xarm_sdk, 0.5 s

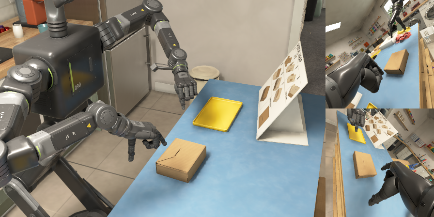R 383 -139 155, 12 13 -98, 66 73 18, 71, tips 15 -12 123, 15 105 123, 6 44 75, -10 40 66, -21 39 60. L 379 192 135, 28 -42 -87, -47 73 -50, 0, tips 21 -44 81, 17 -48 124, 6 -44 74, -10 -40 66, -22 -38 59. Base. Camera 834 -1014 869, -36 79 -50, 92 39 -3
right.set_servo_cartesian([383.1, -139.4, 154.5, 169.8, -0.1, 138.2])
right.set_gripper_position(632)
right.move_thumb(15.2, -11.9, 123.1)
right.move_index(15.2, 105.3, 123.5)
right.move_middle(6.4, 43.8, 74.8)
right.move_ring(-10.3, 40.0, 66.1)
right.move_little(-21.4, 39.3, 59.8)
left.set_servo_cartesian([378.7, 192.3, 134.6, -150.1, 0.2, -146.8])
left.set_gripper_position(0)
left.move_thumb(21.0, -43.8, 80.6)
left.move_index(17.2, -47.5, 124.4)
left.move_middle(6.2, -43.6, 74.1)
left.move_ring(-10.3, -40.2, 66.1)
left.move_little(-22.2, -38.5, 59.4)
base.move(0.0, 0.0, 0.0)

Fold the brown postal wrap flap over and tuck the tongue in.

finish()
